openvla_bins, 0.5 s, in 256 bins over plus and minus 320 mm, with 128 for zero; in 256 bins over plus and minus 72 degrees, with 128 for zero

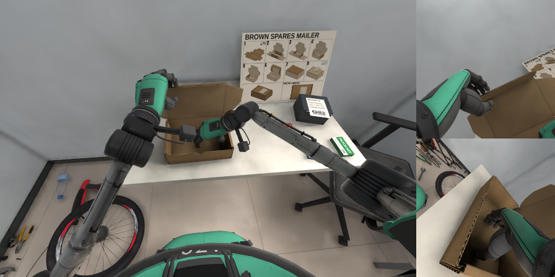R 4 22 628, -3 44 90, -100 2 -5, 71, tips 15 3 124, 21 90 125, 4 89 125, -12 89 122, -28 91 108. L -96 -131 442, 18 -24 95, 7 97 24, 24, tips 15 -27 124, 21 -66 126, 4 -67 126, -13 -67 122, -27 -69 109. Base. Head -5 48. Camera 535, 1 -60 -80

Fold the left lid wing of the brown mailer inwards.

128 128 128 128 128 128 149 128 128 128 128 128 128 128 128 128 128 128 128 128 128 128 100 149 131 69 146 114 180 128 137 128 128 119 128 128 117 127 128 119 128 128 120 128 128 128 128 128 128
